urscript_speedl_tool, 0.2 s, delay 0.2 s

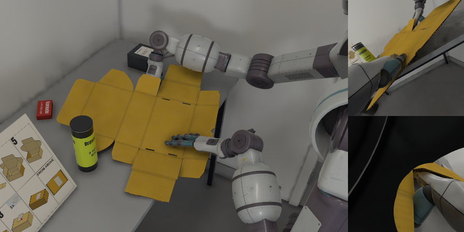R -43 1007 1298, 5 100 5, -40 7 -91, 119, tips 15 -33 143, 37 176 122, 6 190 126. L 138 1040 962, -19 97 12, 89 22 -41, 38, tips 68 -130 91, 35 -183 112, 4 -195 120. Base. Camera 1810, 3 65 76, 100 -4 0

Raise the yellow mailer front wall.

speedl(in_tool([0.000, 0.000, 0.000, 0.00, 0.00, 0.00]), a=5) # right
rq_move(0) # right
set_thumb([0.000, 0.000, 0.000]) # right
set_index([0.000, 0.000, 0.000]) # right
set_middle([0.000, 0.000, 0.000]) # right
speedl(in_tool([0.000, 0.000, 0.000, 0.00, 0.00, 0.00]), a=5) # left
rq_move(203) # left
set_thumb([0.000, 0.000, 0.000]) # left
set_index([0.002, 0.007, 0.012]) # left
set_middle([0.005, 0.007, 0.006]) # left
set_base([0.000, 0.000, 0.00])
